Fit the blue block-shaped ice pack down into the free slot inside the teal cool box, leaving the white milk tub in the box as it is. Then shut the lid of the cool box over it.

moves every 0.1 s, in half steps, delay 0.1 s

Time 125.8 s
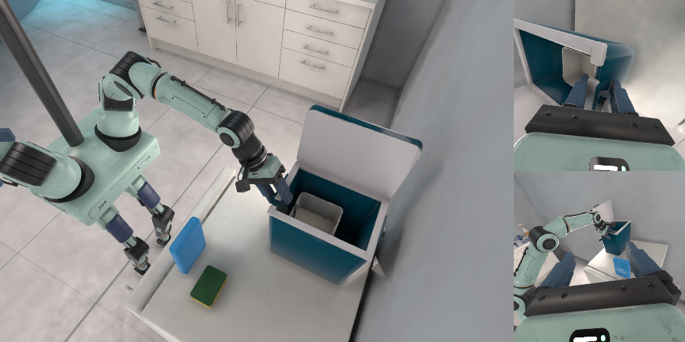C553 R388606337596513523522506403094e284613380 L518667354550583474426556538042e425611409

L421492542498500497500
L421490540
L421490540
L420492538
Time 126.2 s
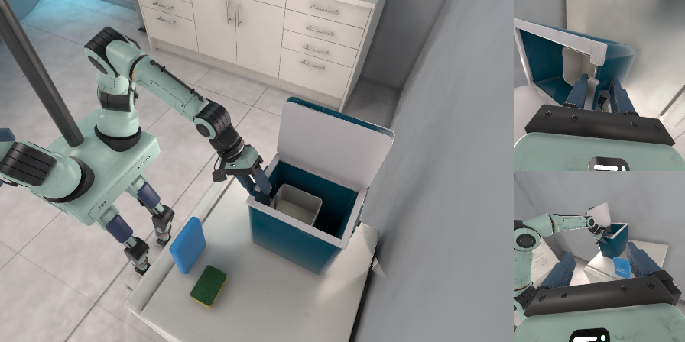C553 R388606337596513523522506403094e284613380 L505667361550583475427556538042e414600415

L422492537
L420492538
L421490540
L419490539
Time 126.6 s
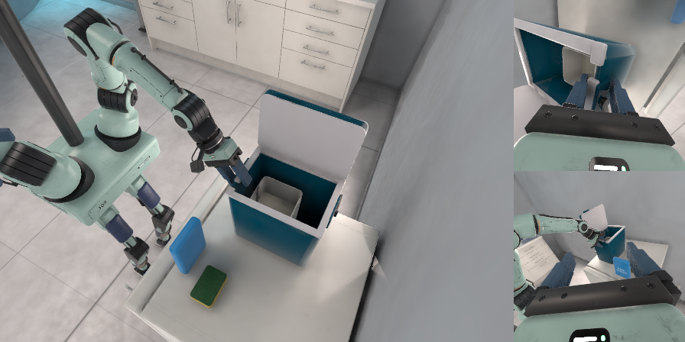C553 R388606337596513523522506403094e284613380 L492666367550583475426556538042e403593421

L420490538
L420490538
L423490539
L427492537
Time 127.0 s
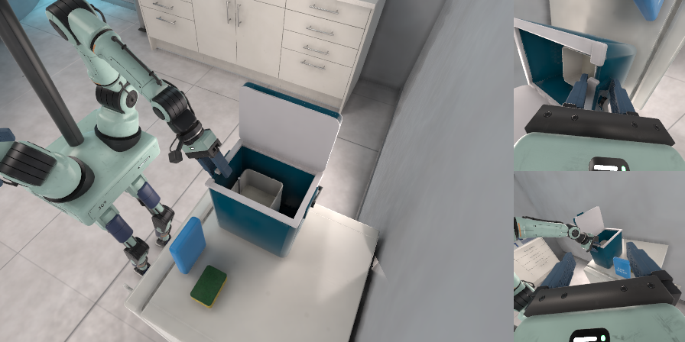C553 R388606337596513523522506403094e284613380 L479666374550583475426556538042e392588428

L432492534
L445494529
L459496521
L477496513
